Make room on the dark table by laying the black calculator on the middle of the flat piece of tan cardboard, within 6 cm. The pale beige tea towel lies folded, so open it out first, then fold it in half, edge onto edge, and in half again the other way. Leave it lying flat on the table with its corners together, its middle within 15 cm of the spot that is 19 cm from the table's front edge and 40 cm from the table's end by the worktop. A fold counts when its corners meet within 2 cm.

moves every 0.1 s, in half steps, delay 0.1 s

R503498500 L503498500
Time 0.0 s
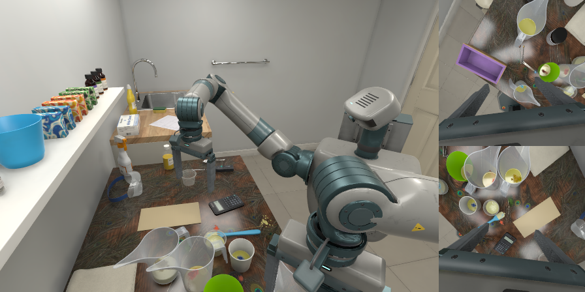C528 R478621408500600500418500557128e495559491 L537612301500600500418500557128e620560295

R503496500 L503496500
R503488500e497490497 L503490500e496494501
R503478500e497480497 L504480502e497484500
R503466500e497468497 L504468502e497470500
R504458502e497460497 L504458502e497462500
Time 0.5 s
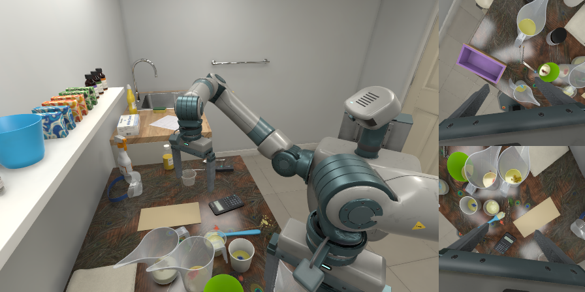C528 R478620408500600500418500557128e495557491 L536610301500600500418500557128e620558296

R504448502e497452497 L503448500e496454501
R503440500e500444497 L503438500e494448502
R503432500e502440496 L503432500e494444505
R503434500e502442496 L504434502e495446504
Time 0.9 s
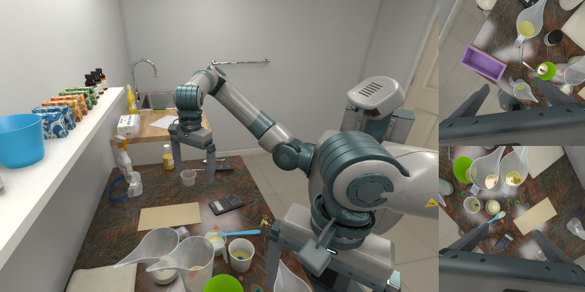C528 R478612408500600500418500557128e496550491 L537602301500600500418500557128e620550296

R504442502e499446496 L504444502e496450501
R503444500e499448496 L503446500e496450501
R503448500e497448497 L503448500e496452501
R503446500e497448497 L503446500e496450501
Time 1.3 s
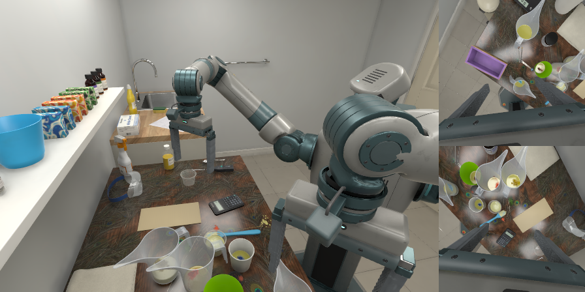C528 R478601408500600500418500557128e496540491 L537592301500600500418500557128e620541296

R504448502e497448497 L504448502e497452500
R504446502e497448497 L503446500e496450501
R503448500e497448497 L503448500e496452501
R503444500e497448497 L503444500e496450501
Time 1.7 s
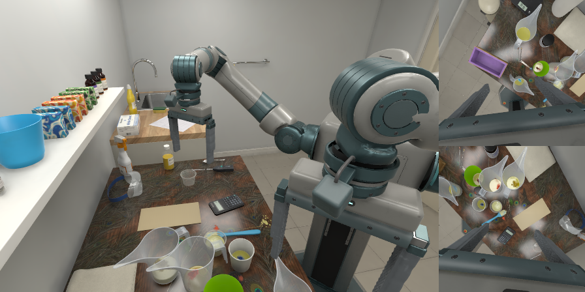C528 R478593408500600500418500557128e496531491 L537584301500600500418500557128e620532296

R503446500e497448497 L504446502e497452500
R503444500e497448497 L504444502e496450501
R504448502e497448497 L506448500e497452500
R504446502e497448497 L503446500e496450501
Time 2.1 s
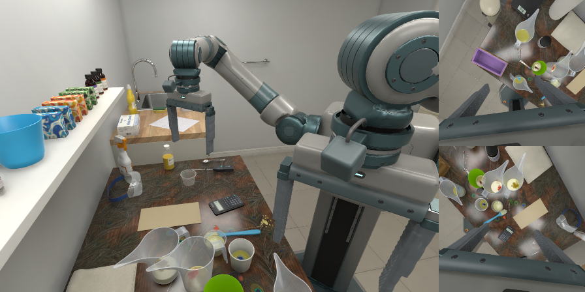C528 R478584408500600500418500557128e496522491 L537575301500600500418500557128e620523296

R504446502e497446497 L503446500e496450501
R503444500e497446497 L503446500e496450501
R503446500e497446497 L504448502e496450501
R503444500e497448497 L504446502e496450501
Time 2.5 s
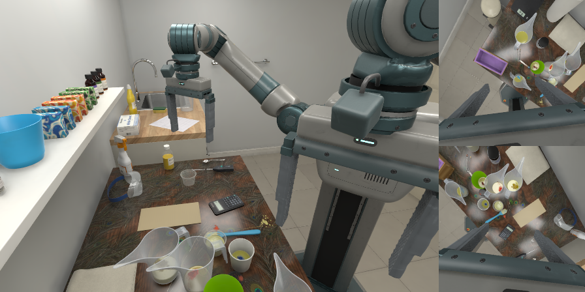C528 R478574408500600500418500557128e496512491 L536564301500600500418500557128e620513296

R503444500e497448497 L504446502e496450501
R503446500e497448497 L504446499e496452501
R504448502e497448497 L503448500e496452501
R504446502e497448497 L504446499e496452501
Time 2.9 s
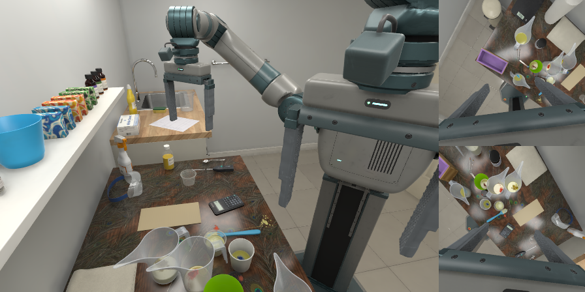C528 R478565408500600500418500557128e496503491 L537555301500600500418500557128e620504296

R504448502e497448497 L504448502e494452500
R503454500e495450497 L504454502e496454498
R503464500e495458497 L504464502e496460495
R503474500e495472497 L503476500e496474498
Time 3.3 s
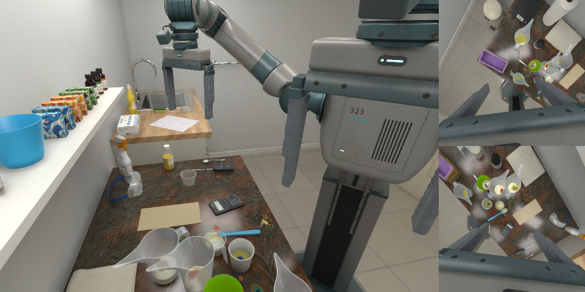C528 R478556408500600500418500557128e496494491 L537547301500600500418500557128e620495296

hold
L503494500
hold
hold
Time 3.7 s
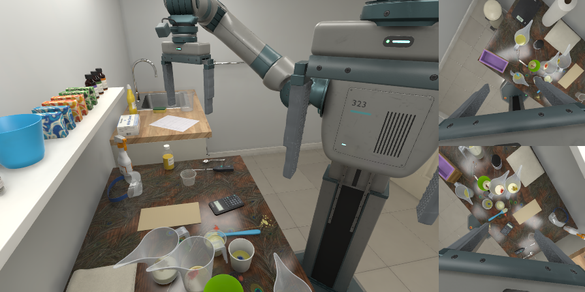C528 R478554408500600500418500557128e495491491 L536544301500600500418500557128e620492295

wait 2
R504498502
R503502503
R498508507500504500500
R495516512500506500500
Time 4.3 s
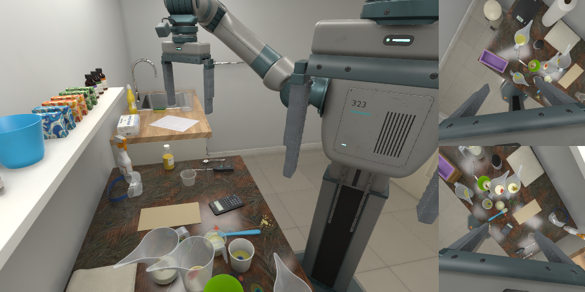C528 R478554408500600500418500557128e495491492 L536544301500600500418500557128e620492296

R489524517501510502500e498508507
R485532523501512502500e498510510
R482540528503516500500e498514513
R481550534503518500500e496524517
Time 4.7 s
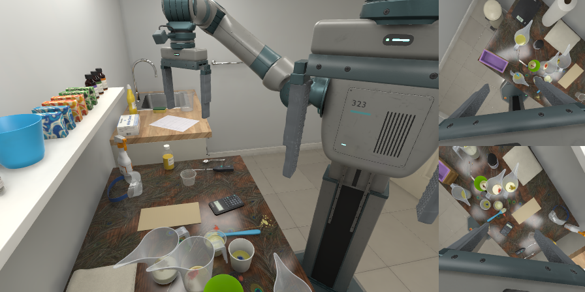C528 R476558411500600500421500561128e495493493 L536544301500600500418500557128e620492296

R480560538503520500500e495528519
R479570541503520500500e494532521
R481578545504520499500
R485584547504522499500
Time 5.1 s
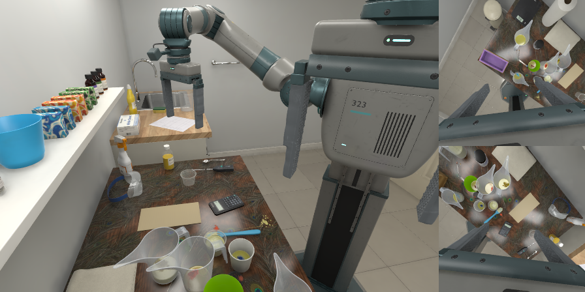C528 R472568417501600502428499570128e495498498 L536544301500600500418500557128e620492295

R489592549506522498500
R494598549506522498500e491546523
R502604548506522498500e488552523
R510606546506520498500e488556523
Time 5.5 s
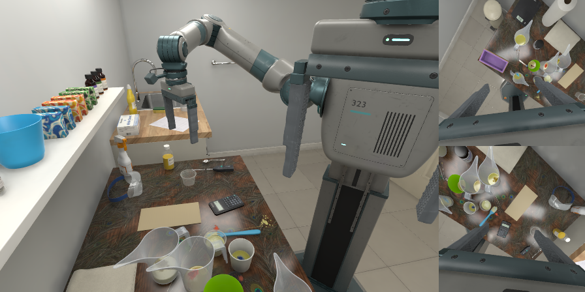C528 R469584425503600504438498578128e494505502 L536544301500600500418500557128e620492295

R516608544506518498500e486558517
R524610540505516496500e487562519
R531612537506516495500e484562516
R538610533505514493500e485562513
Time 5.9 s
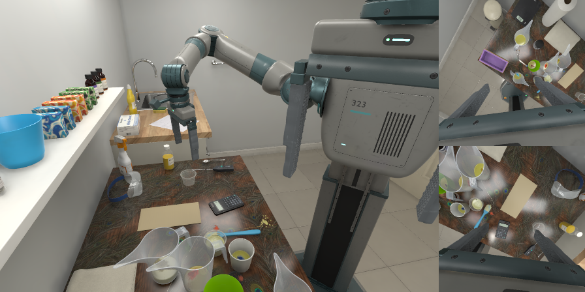C528 R470604432506600507448497585128e492515506 L536544301500600500418500557128e620492295

R544608528505512493500e484562509
R552602524503510495500e486562509
R556596520503508495500e487560506
R561590517502506493500e487556503
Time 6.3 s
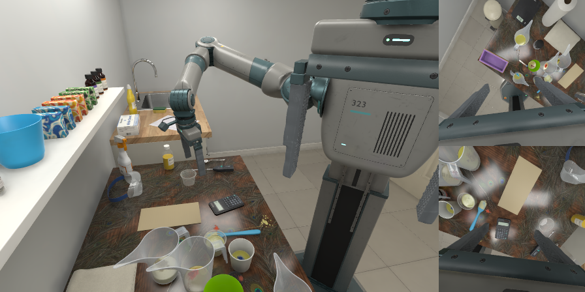C528 R477623438511599509454497589128e490525508 L536544301500600500418500557128e620492295

R561584514502504493500e486552499
R563576510502504493500e485550494
R562568508502502493500e486546496
R560560507502502493500e485540492
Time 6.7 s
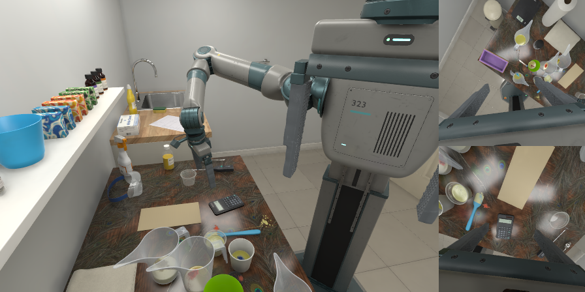C528 R487639440515598510457498590128e488534509 L536544301500600500418500557128e620492295

R558554506500502494500e488536492
R554546505500502494500e489534493
R551538504e492534494
R545532504499500496500
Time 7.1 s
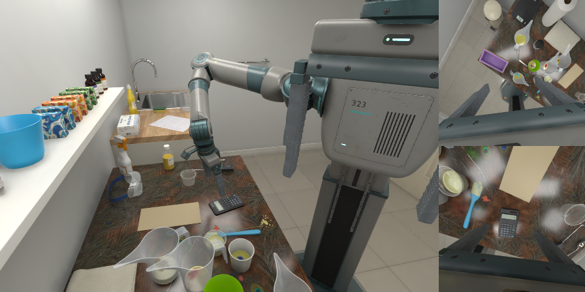C528 R497649441519598510458499591128e486540508 L536544301500600500418500557128e620492295

R539526503
R531520503500500497500
R527512501500498497500
R518508500
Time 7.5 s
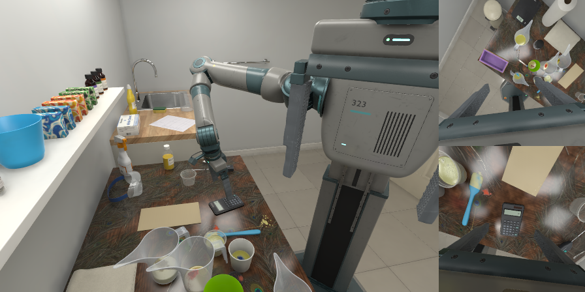C528 R504655442521597510458500591128e485543507 L536544301500600500418500557128e620492295

hold
hold
hold
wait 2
R503496500
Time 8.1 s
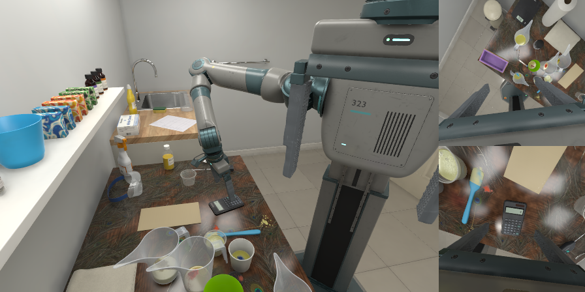C528 R506656442522597510458500591128e484544506 L536544301500600500418500557128e620492295

R504496502
hold
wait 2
R504518502498500504494 L521526524500500500493
R508540504496500508488 L537554550500500500486
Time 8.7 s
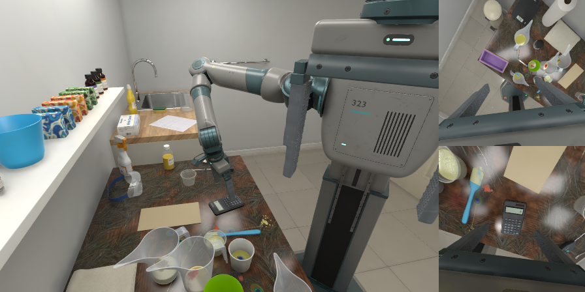C528 R506656442522597510458500591128e484544506 L536544301500600500418500557128e620492295

R511556504495500510500 L551578570
R511558507495500512496 L555582574501500502493e532510476
R507556505496500511500 L553582576e524512479
R507552505495500510500 L552582574501500502493
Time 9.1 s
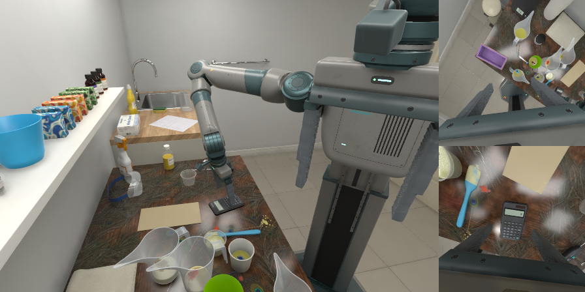C528 R507664442517598508458500591112e483547504 L543555311500600500418500557107e626493291

R504548502 L552582574
R505544503 L552582574502500499494
R503540500 L553580576
R503536500 L553580576502500499493e492512496
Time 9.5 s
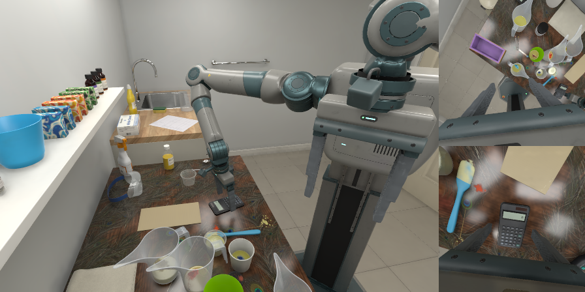C528 R508673443513599506458500591112e481551501 L551570324500600499418500557094e629495288

R503524500 L552582574
L552584574501500502493
L551584572
L548586569500500500491
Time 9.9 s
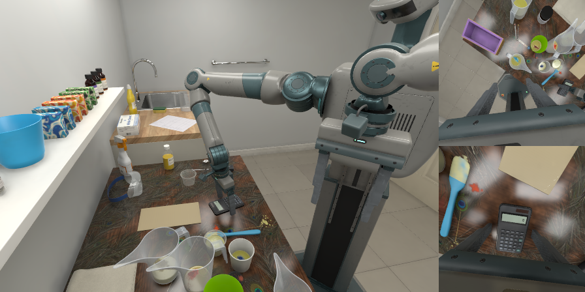C528 R508677443513599506458500591112e480554499 L560584336500600499418500557080e627497288

L545588566
L544590565502502499492
L543594563e445534512
L542594562503500500492
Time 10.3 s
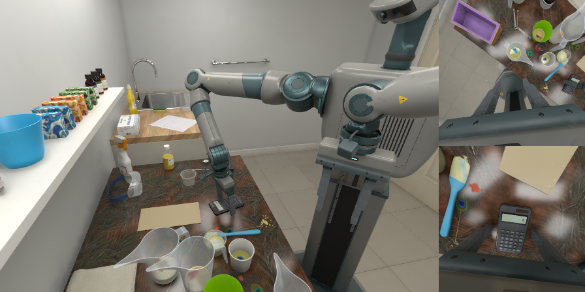C528 R508677443513599506458500591112e480554499 L568600348500600499418500557063e620501289

L540596560
L539596559500500500491
L541598557
L538592554
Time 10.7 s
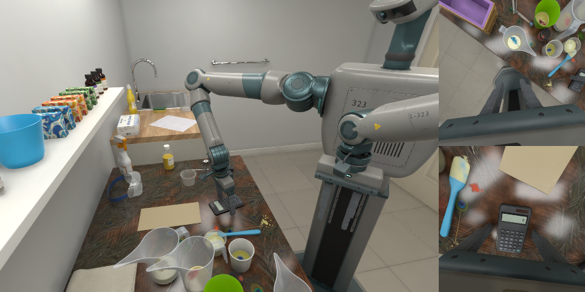C528 R508677443513599506458500591112e480554499 L573615357500600500418500557046e609509293

L528564539
L515530521501500502500
hold
hold
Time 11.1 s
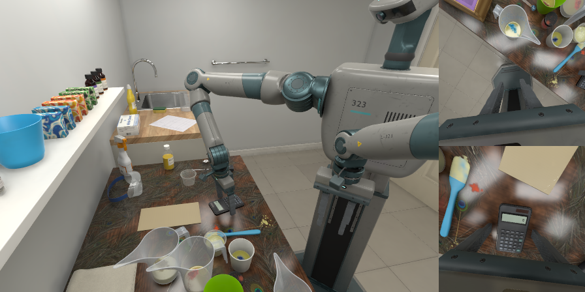C528 R508677443513599506458500591112e480554499 L579630366500600500418500557046e599518297

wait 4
L503498500
hold
hold
R503502500500500500488
R503500500500500500460
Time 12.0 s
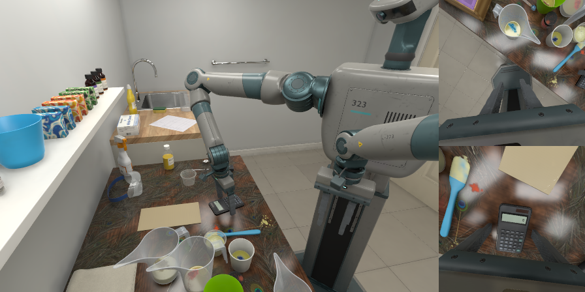C528 R508677443513599506458500591112e480554499 L579630366500600500418500557046e599518296

R503498500500500500464
hold
hold
hold
hold
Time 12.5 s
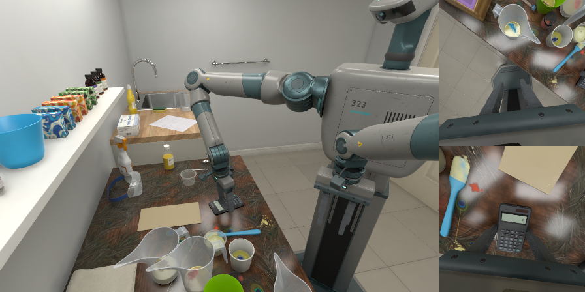C528 R508677443513599506458500591081e480554500 L579630366500600500418500557046e599518296

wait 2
R489464496
R471434490500502500500
R445424484500506500500
R426444481500510500500
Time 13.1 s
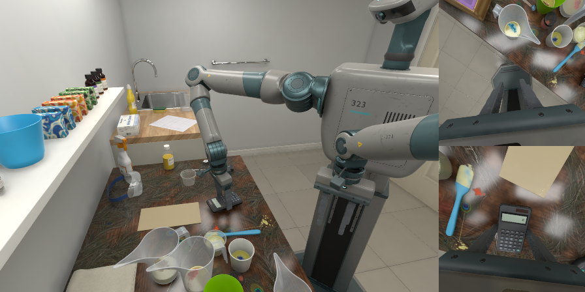C528 R505673442513599506458500591081e481551501 L579630366500600500418500557046e599518296

R407472476500512500500
R394488474500514500500
R387498472500516500500
R386498470500516503500
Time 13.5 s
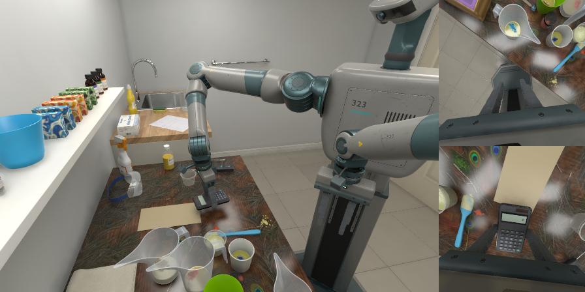C528 R491666438514599505464500593081e482548503 L579630366500600500418500557046e599518296

R387498472500518503500
R389498471500516503500
R387498472501516502500
R389500471501516502500
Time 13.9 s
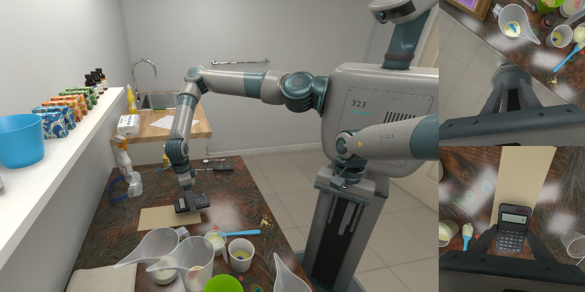C528 R468666433514599503475500597081e479551499 L579630366500600500418500557046e599518296

R396506473500516503500
R410516477500512503500
R435530484500508503500e478528458
R460542489
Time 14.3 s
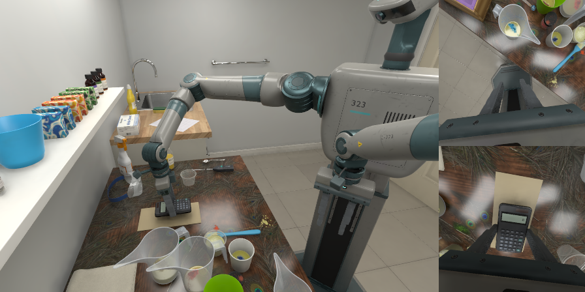C528 R450668428515599502483500599081e476557492 L579630366500600500418500557046e599518296

R481544495
R494538500
R501522502
hold
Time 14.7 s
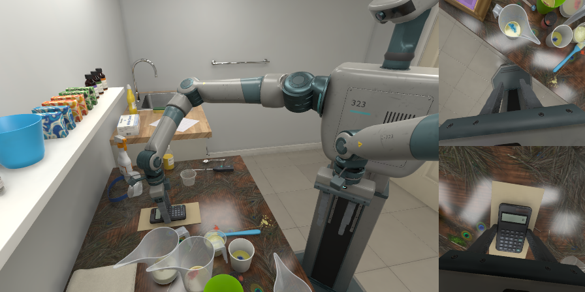C528 R446676427514599502484500599081e473561487 L579630366500600500418500557046e599518296

hold
hold
hold
R503500500500500500510
R503500500500500500506
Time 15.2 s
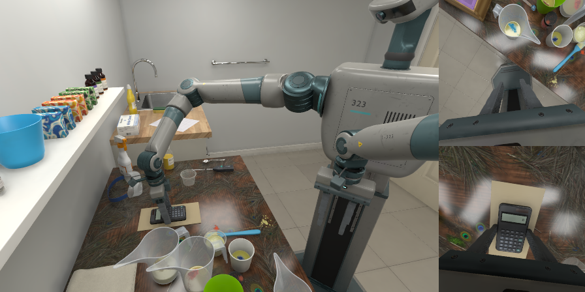C528 R446676427514599502484500599081e473561487 L579630366500600500418500557046e599518296

hold
hold
R503500500500500500521
hold
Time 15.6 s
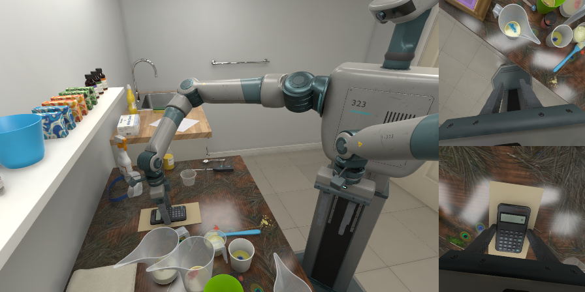C528 R446676427514599502484500599087e473562487 L579630366500600500418500557046e599518296

hold
hold
R504476499500498500500
R506434498500494500500
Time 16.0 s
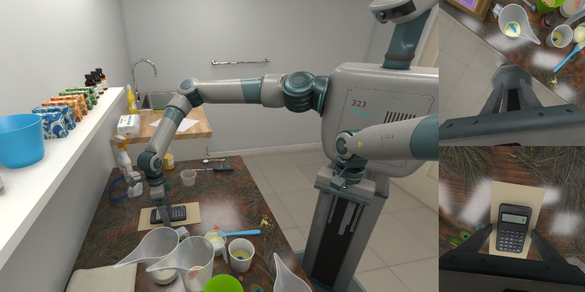C528 R446676427514599502484500599108e473562487 L579630366500600500418500557046e599518296

R509396489500488503492
R516380479498476504500
R521384469496466508491
R523388459495460510500
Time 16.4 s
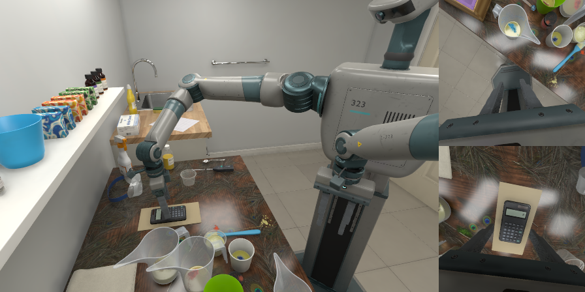C528 R447663426513599503478500598100e475557491 L579630366500600500418500557046e599518296

R524392457495456510490
R525394455495456510500
R524400454495456510490
R521408451495456510500
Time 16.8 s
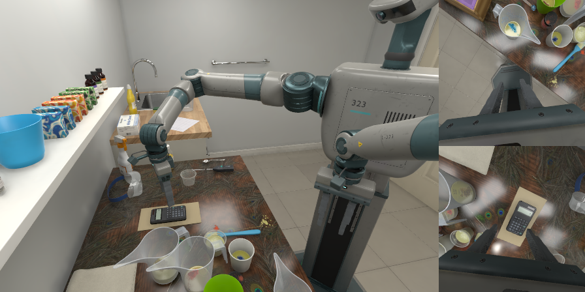C528 R450646419507600502457501590081e476553494 L579630366500600500418500557046e599518296

R517422446496454508500
R512436440501454507500
R506454435504454507496
R500470429505456509500
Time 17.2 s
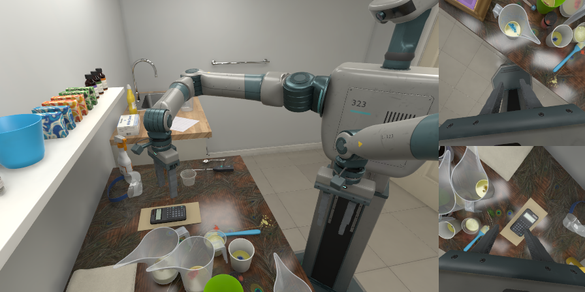C528 R454630409500600501432499573071e474553491 L579630366500600500418500557046e599518296

R498482426505456509500
R497488424505456509500e469518419
R495490423508454509497
R494492421508454509500
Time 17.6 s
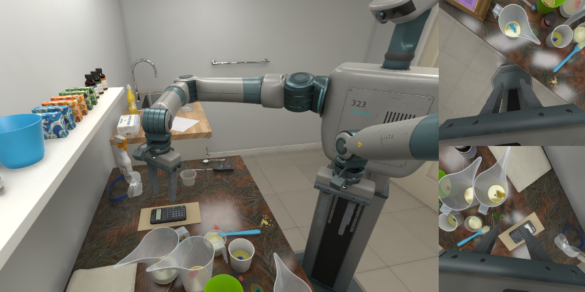C528 R453626398495600503417494555067e469557479 L579630366500600500418500557046e599518296

R494494421506454510500
R492494423505456509500
R492494423505456509497
R492492423505456509500
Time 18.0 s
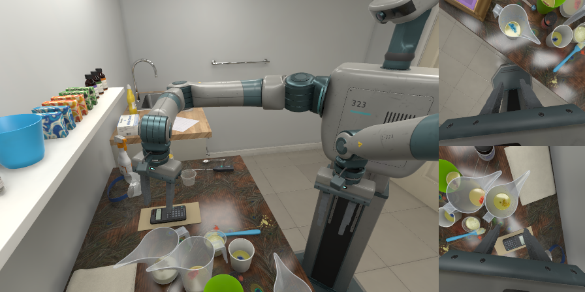C528 R452625385489599505405488530064e465559465 L579630366500600500418500557046e599518296

R494494421506454510500
R493496420506454510500
R493498420508456509500
R491500421511456507500
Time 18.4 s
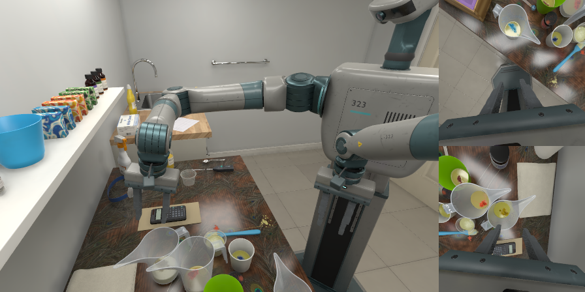C528 R450625369482598504402482499061e463561451 L579630366500600500418500557046e599518296

R491500421515458506500
R490502420518458506500e503500401
R489502418518458506500e506494398
R487504419518456506500
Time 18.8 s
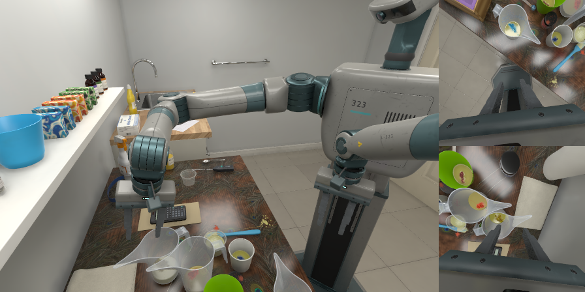C528 R448625355478597507406481472061e463562435 L579630366500600500418500557046e599518297

R488504421517456504500
R488504421517458504500
R488506421515458506503
R488508421515458506500
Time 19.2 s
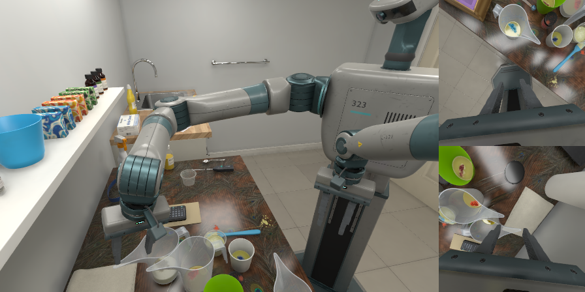C528 R445626341473596512417483447061e465561419 L579630366500600500418500557046e599518297

R485520424517456504506
R482534426518456503500
R479554431518458503509
R473572437518458500500
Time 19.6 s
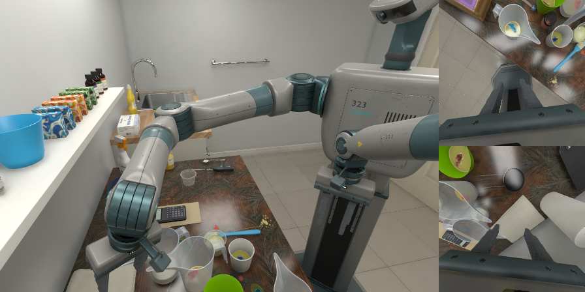C528 R442630328469594514434489426070e469562403 L579630366500600500418500557046e599518297

R472590448517464499512
R474602459513470500500
R478612474508480501513
R484620487e544558450
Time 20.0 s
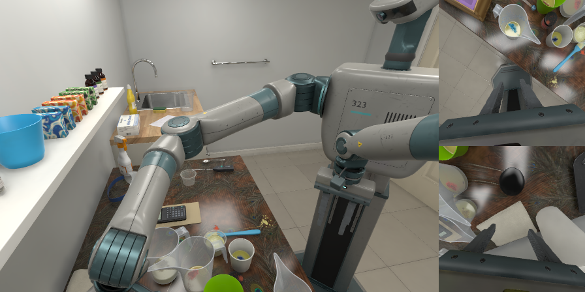C528 R437644317466593517452499412091e477568389 L579630366500600500418500557046e598518297

R489600496e537552463
R494560500
hold
R501502502
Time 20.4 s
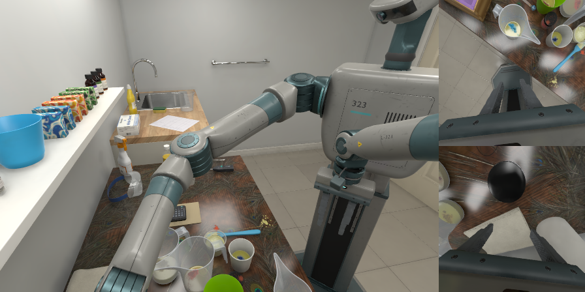C528 R434662316465592518456501410104e483577383 L579630366500600500418500557046e598518297

hold
hold
hold
R501534507500500500497
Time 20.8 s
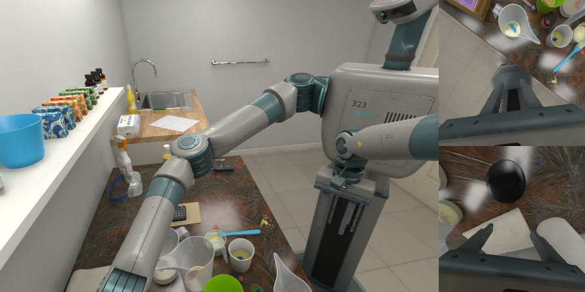C528 R434663316465592517456500410104e483577383 L579630366500600500418500557046e598518297

R499568514
R500584516
R501568510
R504538505
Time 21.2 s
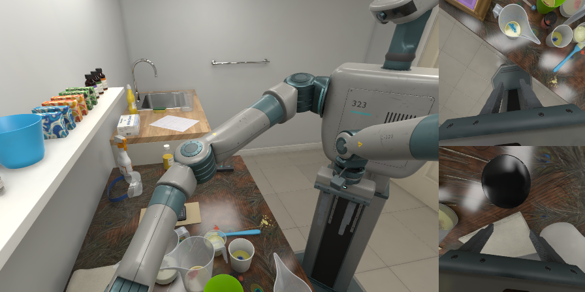C528 R434670317465592517456500410101e485582382 L579630366500600500418500557046e598518297

R504516502
hold
hold
hold
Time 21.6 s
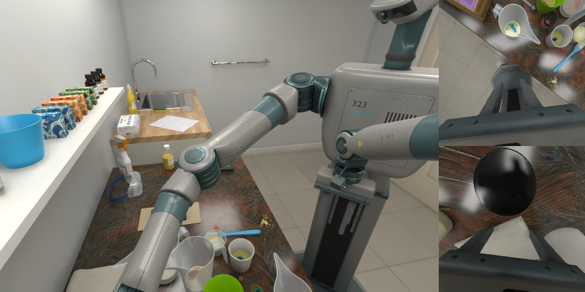C528 R433677317465592517456500410101e487585381 L579629366500600500418500557046e598518297

R504502502500498500497
hold
R504502502500498500497
R504502502500500500497
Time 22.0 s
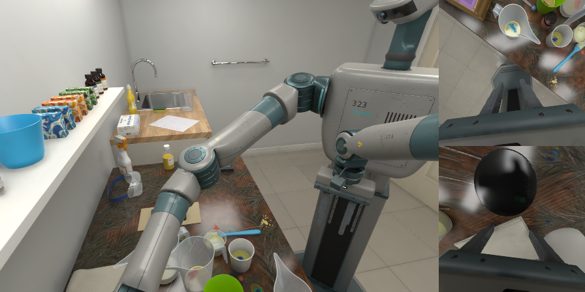C528 R433677317465592517457500410098e487585381 L579630366500600500418500557046e598518297

hold
R504502502500500500497
hold
R503504503500500500497
